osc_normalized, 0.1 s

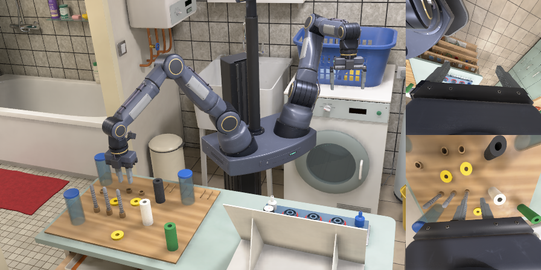R 112 -670 175, -1 3 -100, 75 66 1, 31. L 247 280 353, 17 -11 -98, 56 83 0, 110. Base. Camera 1595 -1024 1125, -80 37 -47, 46 89 -8

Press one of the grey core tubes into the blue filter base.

[-0.090, -0.114, 0.000, -0.001, -0.012, -0.006, 0.44, 0.000, 0.000, 0.000, 0.000, 0.000, 0.000, -1.00, 0.000, 0.000, 0.000]
